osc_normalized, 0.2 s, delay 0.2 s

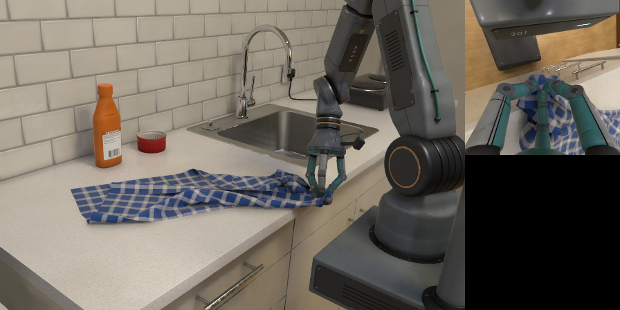R 289 -51 945, -24 40 -88, 68 72 14, 1, tips 0 -11 145, 5 5 143, -6 4 143. Camera -139 882 1412, 56 -74 -36, -78 -62 5

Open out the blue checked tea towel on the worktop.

[0.000, 0.000, 0.000, 0.000, 0.000, 0.000, 0.46, 0.000, -0.182, 0.032, 0.182, 0.100, 0.050, -0.188, 0.106, 0.044]
